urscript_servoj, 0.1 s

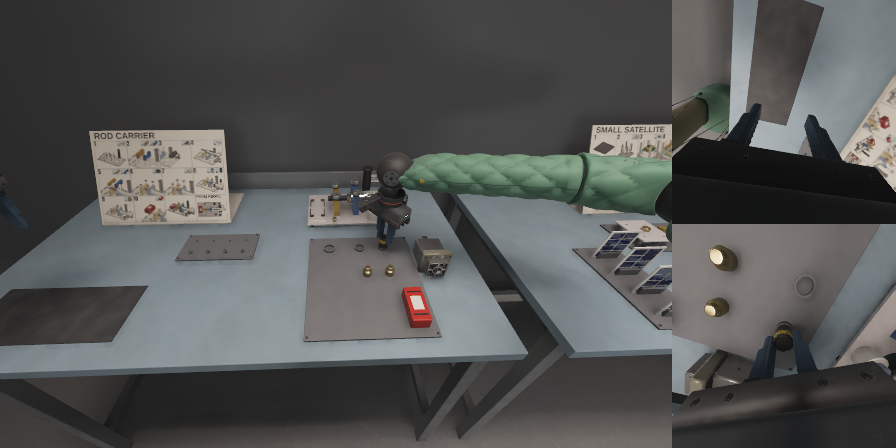R joints 92 43 -99 111 -92 82 -60, 716 -140 45, 0 0 -100, 79 61 0, 24. L joints 77 96 -65 117 97 -100 -65, 527 638 215, 0 0 -100, 100 6 0, 62. Torso joints 623. Base. Head 0 38. Camera 147 3 539, 79 0 -62, 0 -100 0
servoj([1.6072, 0.7569, -1.7297, 1.9428, -1.5999, 1.4308, -1.0400]) # right
rq_move(199) # right
servoj([1.3379, 1.6808, -1.1299, 2.0460, 1.6892, -1.7376, -1.1320]) # left
rq_move(112) # left
set_torso([0.623])
set_base([0.000, 0.000, 0.0000])
set_head([-0.0026, 0.6580])

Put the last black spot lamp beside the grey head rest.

servoj([1.6156, 0.7584, -1.7233, 1.9450, -1.5902, 1.4400, -1.0403]) # right
rq_move(255) # right
set_base([0.000, 0.000, -0.0001])
